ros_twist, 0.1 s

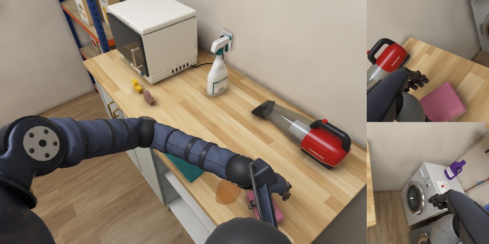R 546 75 1253, 0 0 -100, 100 0 0, 96, tips 15 -12 123, 21 106 124, 4 106 125, -13 107 122, -28 104 102. L 575 357 967, -1 0 -100, -90 -43 0, 89, tips 15 6 125, 22 -99 125, 4 -99 125, -13 -99 121, -27 -96 106. Camera 410 14 1651, -14 67 -73, 99 15 -5

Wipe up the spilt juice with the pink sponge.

right_twist: {linear: {x: 0.000, y: 0.000, z: 0.000}, angular: {x: 0.00, y: 0.00, z: 0.00}}
right_gripper: {position: 0.096}
right_thumb: {thumb_x: 0.000, thumb_y: 0.000, thumb_z: 0.000}
right_index: {index_x: 0.000, index_y: 0.000, index_z: 0.000}
right_middle: {middle_x: 0.000, middle_y: 0.000, middle_z: 0.000}
right_ring: {ring_x: 0.000, ring_y: 0.000, ring_z: 0.000}
right_little: {little_x: 0.000, little_y: 0.000, little_z: 0.000}
left_twist: {linear: {x: 0.005, y: -0.001, z: -0.004}, angular: {x: 0.00, y: 0.00, z: 0.00}}
left_gripper: {position: 0.089}
left_thumb: {thumb_x: 0.000, thumb_y: 0.000, thumb_z: 0.000}
left_index: {index_x: 0.000, index_y: 0.000, index_z: 0.000}
left_middle: {middle_x: 0.000, middle_y: 0.000, middle_z: 0.000}
left_ring: {ring_x: 0.000, ring_y: 0.000, ring_z: 0.000}
left_little: {little_x: 0.000, little_y: 0.000, little_z: 0.000}
